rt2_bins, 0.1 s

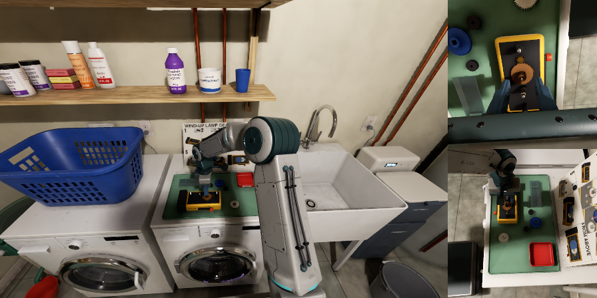R 558 177 108, 0 0 -100, -100 4 0, 36. Base. Camera 12 142 715, 82 -7 -57, -9 -100 0

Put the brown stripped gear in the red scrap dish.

0 127 128 119 128 128 126 180 128 128 128
